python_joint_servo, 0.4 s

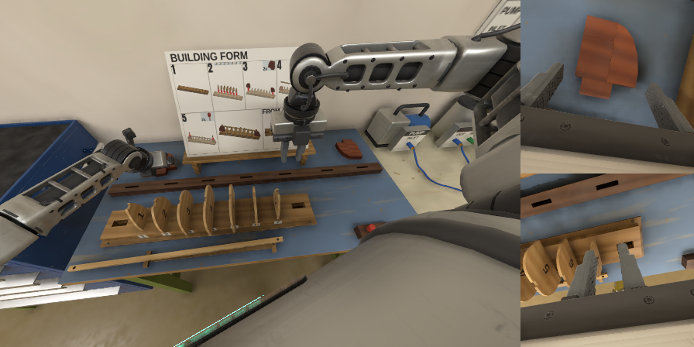R joints 97 63 -99 123 -89 86 -101, 362 -240 175, 0 0 -100, -32 -95 0, 28. L joints 61 24 -77 68 43 -52 40, 631 117 32, 56 -12 -82, -22 -98 0, 104. Torso joints 483. Base. Head -25 52. Camera 109 -32 503, 56 -26 -78, -43 -91 0
right.servo_j([1.685, 1.104, -1.723, 2.154, -1.553, 1.502, -1.765])
right.gripper.move(0.028)
left.servo_j([1.059, 0.415, -1.336, 1.191, 0.751, -0.910, 0.695])
left.gripper.move(0.104)
torso.move(0.483)
base.move(0.000, 0.000, 0.000)
head.move(-0.439, 0.899)

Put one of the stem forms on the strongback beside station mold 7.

left.servo_j([1.048, 0.349, -1.336, 1.049, 0.767, -0.840, 0.637])
